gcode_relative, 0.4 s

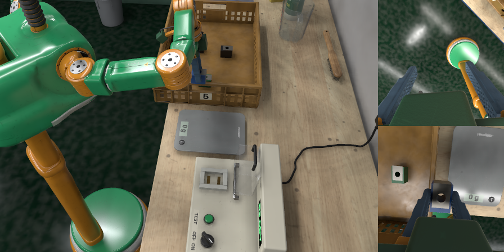R 398 -220 160, 12 -11 -99, -70 -71 -1, 31. L 347 252 289, 0 0 -100, 0 -100 0, 80. Camera -112 -825 870, 39 50 -77, 78 -63 -2

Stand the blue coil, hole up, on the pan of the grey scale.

T1 G91 G1 X-21.7 Y-83.7 Z-17.1 A0.1 B0.0 C0.2 S20.0
T2 G91 G1 X-0.1 Y0.4 Z-0.1
